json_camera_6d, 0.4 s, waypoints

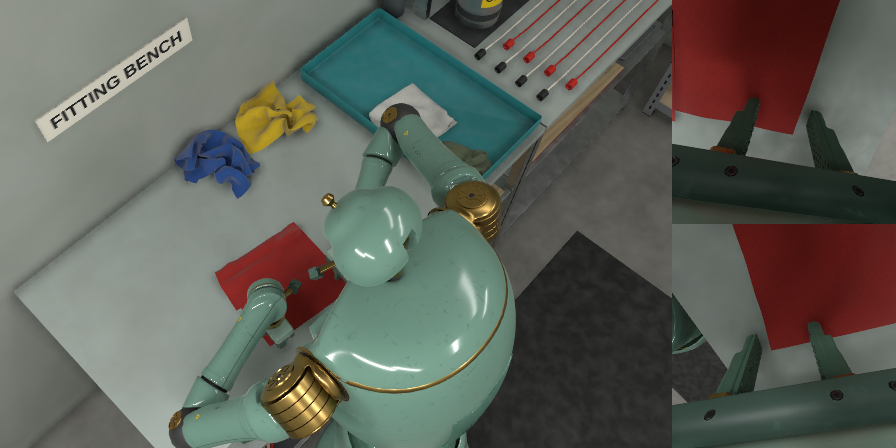R 25 145 1708, -3 49 87, -62 -70 36, 49. L -144 256 1644, -1 47 88, 62 70 -36, 49. Base. Camera 2330, 1 -49 -87
{"right": {"position": [0.025, 0.145, 1.708], "rotation": [-0.787, 0.525, -0.324, -0.616, -0.698, 0.365], "gripper": 0.049}, "left": {"position": [-0.144, 0.256, 1.644], "rotation": [0.786, -0.545, 0.293, 0.618, 0.697, -0.363], "gripper": 0.049}, "base": [0.000, 0.000, 0.000]}

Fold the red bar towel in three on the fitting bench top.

{"right": {"position": [0.024, 0.144, 1.712], "rotation": [-0.786, 0.524, -0.329, -0.617, -0.696, 0.367], "gripper": 0.046}, "left": {"position": [-0.146, 0.255, 1.647], "rotation": [0.786, -0.545, 0.292, 0.619, 0.694, -0.368], "gripper": 0.045}, "base": [0.000, 0.000, 0.000]}
